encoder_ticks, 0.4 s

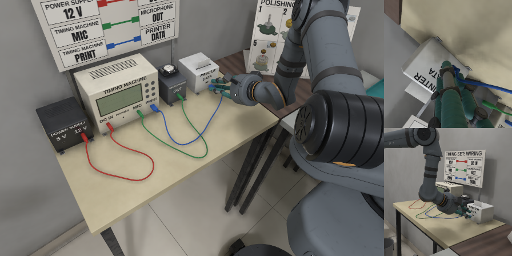R joints -36 81 72 115 -20 -77 108, 651 -116 51, 87 -2 -50, -50 4 -87, 20. Torso joints 839. Camera 138 429 633, 50 -44 -75, -59 -80 7
1633,2969,2863,3355,1825,1176,3281,20,839

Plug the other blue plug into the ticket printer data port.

1635,2958,2864,3344,1828,1184,3286,0,839
